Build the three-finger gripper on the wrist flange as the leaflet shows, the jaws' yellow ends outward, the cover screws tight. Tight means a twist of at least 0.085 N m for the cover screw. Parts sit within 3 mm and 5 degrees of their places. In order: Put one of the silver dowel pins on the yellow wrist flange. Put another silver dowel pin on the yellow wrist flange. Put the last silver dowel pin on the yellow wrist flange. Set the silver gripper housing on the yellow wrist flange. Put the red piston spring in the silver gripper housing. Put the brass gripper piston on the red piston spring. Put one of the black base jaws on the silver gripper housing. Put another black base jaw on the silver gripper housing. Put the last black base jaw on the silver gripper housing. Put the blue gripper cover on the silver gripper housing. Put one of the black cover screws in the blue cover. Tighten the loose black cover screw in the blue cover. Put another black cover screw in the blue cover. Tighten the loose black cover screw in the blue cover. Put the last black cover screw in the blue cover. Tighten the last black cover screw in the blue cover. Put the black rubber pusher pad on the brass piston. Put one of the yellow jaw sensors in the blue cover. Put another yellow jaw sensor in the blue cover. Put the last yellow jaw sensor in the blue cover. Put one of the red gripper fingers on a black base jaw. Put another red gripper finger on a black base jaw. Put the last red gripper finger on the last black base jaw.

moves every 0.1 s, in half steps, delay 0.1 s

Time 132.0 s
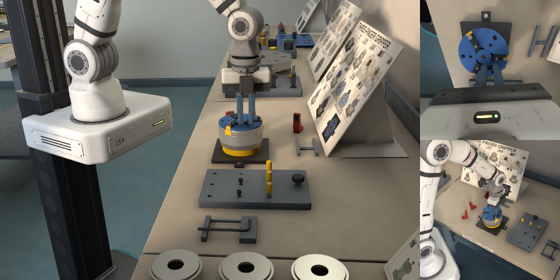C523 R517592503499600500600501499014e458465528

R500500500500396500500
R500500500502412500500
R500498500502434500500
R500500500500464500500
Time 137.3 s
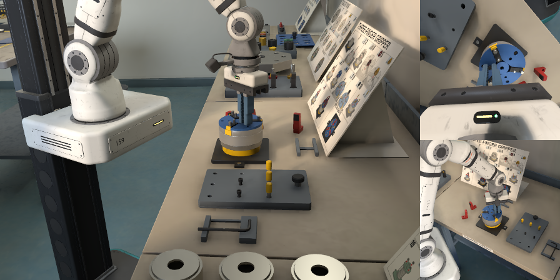C523 R517592503499600500444500583008e458465528

R500500500500512500500
hold
hold
R500500500500500500510
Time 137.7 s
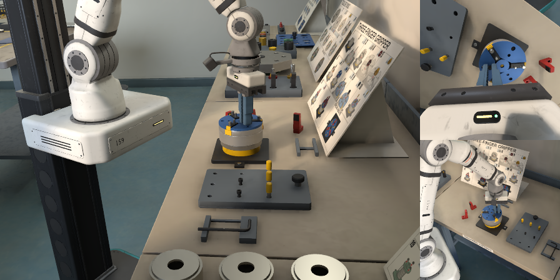C523 R517592503499600499460500592008e458465528

R500500500500500500506
hold
hold
hold
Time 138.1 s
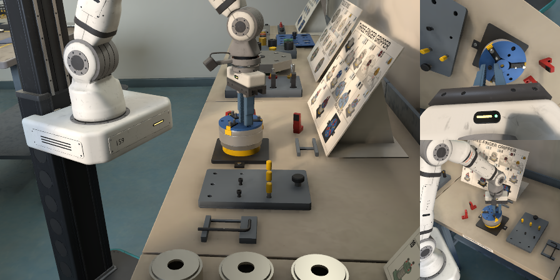C523 R517592503499600499460500592017e458465528

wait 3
R500492500
R500482500
R500472500
R498466498500498500508
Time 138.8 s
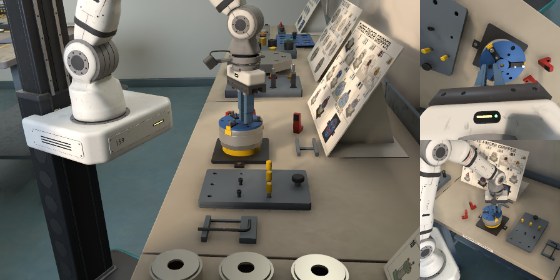C523 R517590503499600499460500592014e457465528

R498462486500482500500
R495462470500464500500
R493474454500454500500
R490486444500452500500
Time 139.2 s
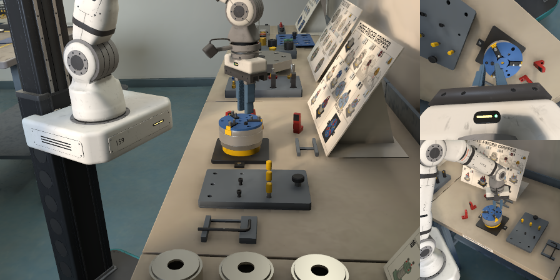C523 R517583500499600499448500586022e452462529

R490496436500450502500
R490500432500446502500
R490504426500442500500
R490506422500438500500
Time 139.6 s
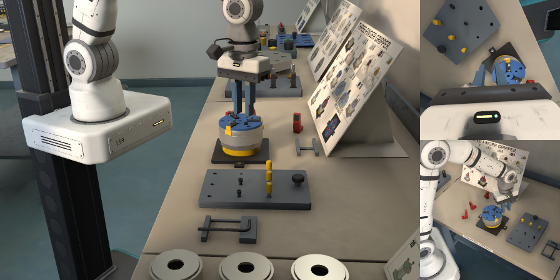C523 R515581487499600499421500561022e452463524

R489510418500436500500
R489512418500434500500
R487518420500434500500
R488524422500434500500
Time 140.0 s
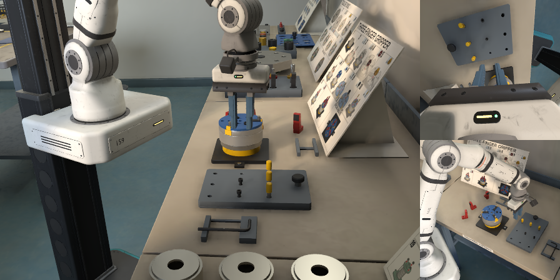C523 R512583470500600499402500520022e454466516

R490532426500434500500
R490540430500434500500
R492550440500436500500
R492558452500438500500
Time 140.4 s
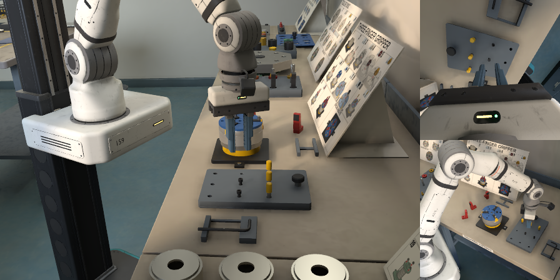C523 R510589455500600500404500472022e457472505

R495558470500448500500
R497550484500458500500
R500534494498472500500
R500522498498482500500
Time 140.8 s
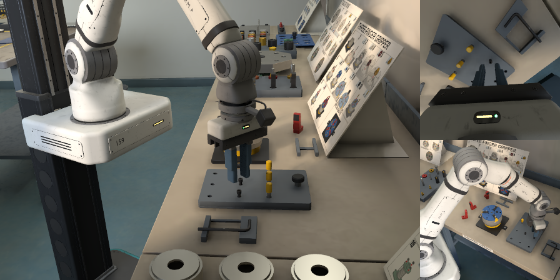C523 R509600448500600500420500441022e462479497

R500512500
hold
R500500500
hold
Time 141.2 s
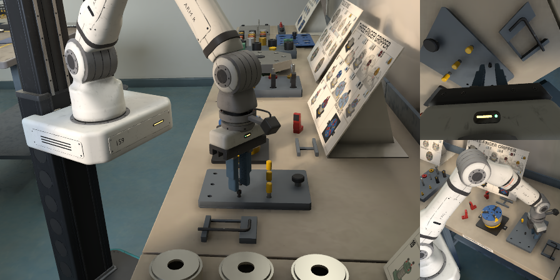C523 R509605447500600499427499432022e463480496

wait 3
R498508500
R498516500
R500518500502500500500
R500512500
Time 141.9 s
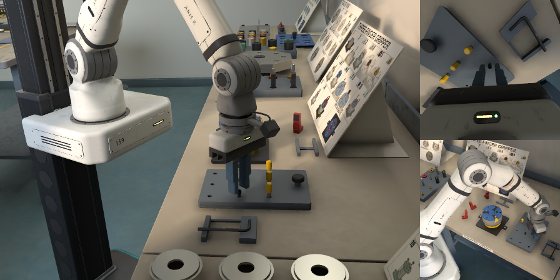C523 R509607447500600500427499432022e464481495

hold
hold
R500500502500500498478
hold
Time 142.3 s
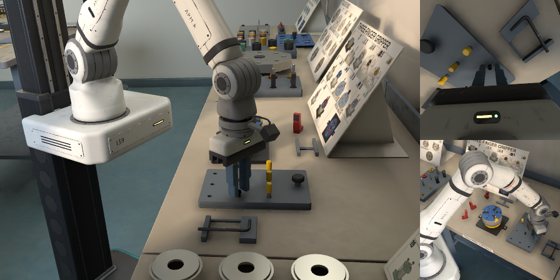C523 R509608447500600500427500432022e464482494

hold
hold
hold
hold
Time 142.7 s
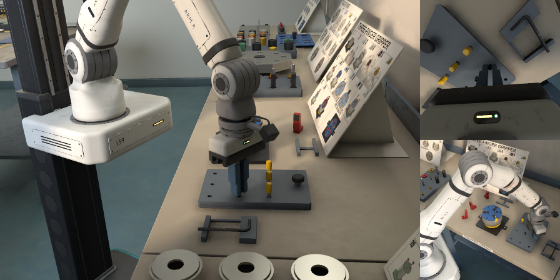C523 R509608447500600500427501432009e464482494

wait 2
R500480500
R500460500500496500500
R500446504500478500500
R498442512500456500500
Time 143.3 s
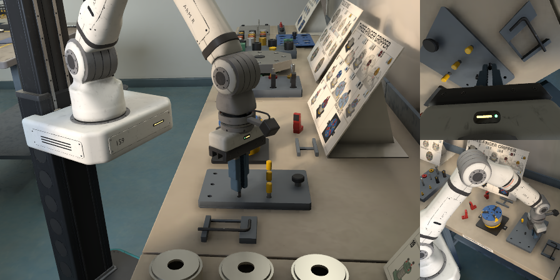C523 R509604447501600500427501431009e462480496

R499440524500442500500
R497442538500438500500
R498450550500436500500
R500458558500434500500
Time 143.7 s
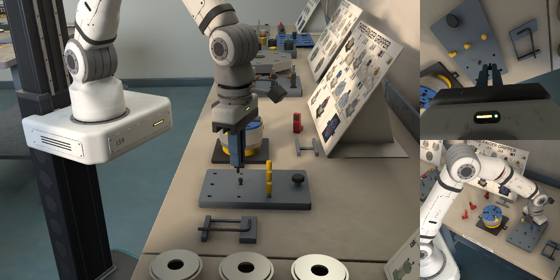C523 R509592452501600500458500409009e458473503

R498466564500434502500
R498472568500434500500
R498478570500434500500
R498484572500434500500
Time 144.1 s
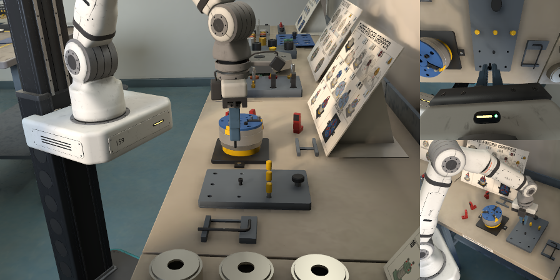C523 R508585463500600500499500400009e453467513

R498488572502434500500
R496490572502436500500
R496490572500436500500
R498492572500436500500
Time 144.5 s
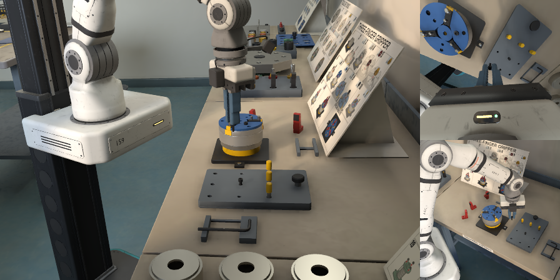C523 R508581480500600500550500414009e449463522

R498496566500440500500
R498500560502446500500
R498498552502452500500
R500500548500456500500
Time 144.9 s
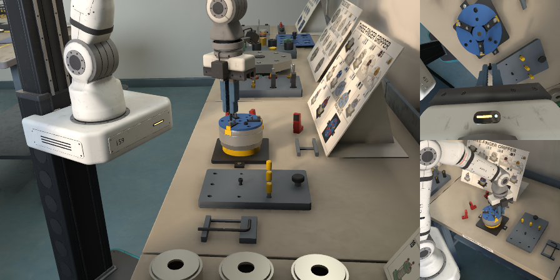C523 R507580494500600500582499443009e445460528

R498502552500454500500
R498506556500450500500
R498516550500452500500
R499522538500458500500
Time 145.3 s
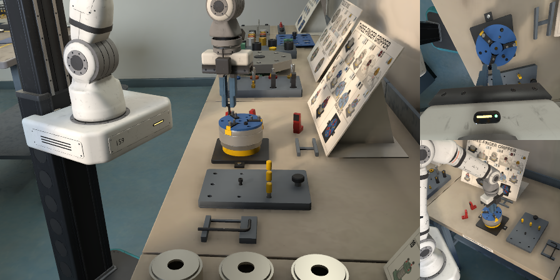C523 R507581505500600499597500475009e443459533

R501522522502470500500
R500516508502484500500
R500510502500494500500
R500504500
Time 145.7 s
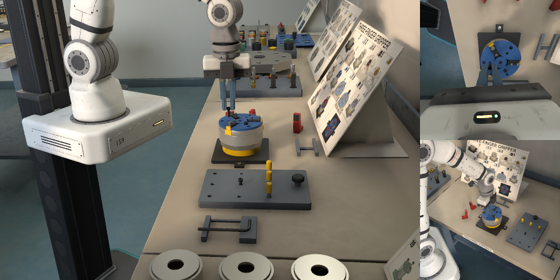C523 R507585511500600500600500497009e446460534

hold
hold
hold
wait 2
R500504498
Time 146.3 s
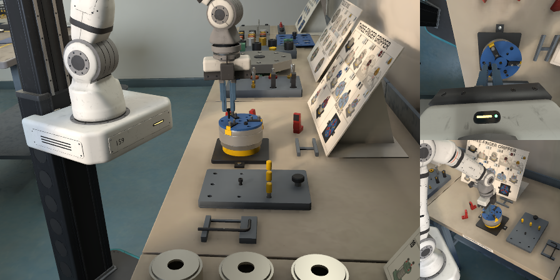C523 R507586511500600500600500498009e446460533

R500508498500500502500
R498510500
R500512500
R498516500
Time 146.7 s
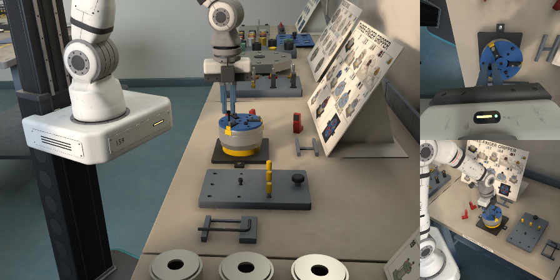C523 R507587511499600500600501498009e447460533

R500520500
R500518500
R500512500
hold
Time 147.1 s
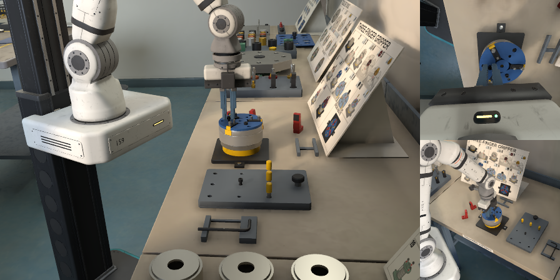C523 R507591511499600500600501498009e450461532

hold
R500502500500524500500
R500502500498552500500
R500502500498580500500
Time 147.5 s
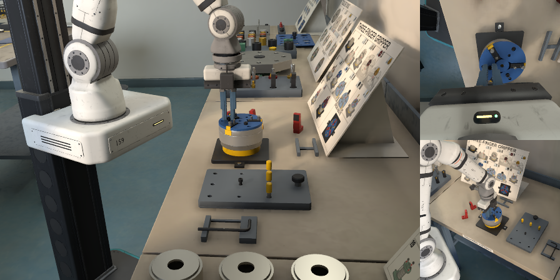C523 R507591511499600500600501492009e450461532

R498502500500598500500
R498502500500608500500
R498502500498610500500
R498502500498610500500
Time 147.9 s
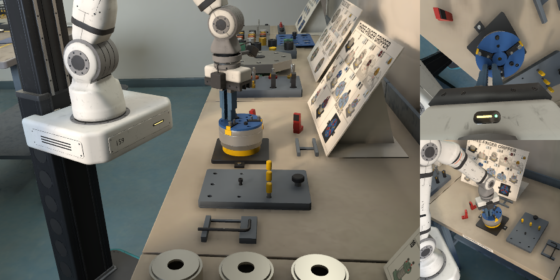C523 R507591511499600499567500426009e450461532

R498502500500612500500
R498502500500612500500
R498502500498610500500
R500502500498610500500
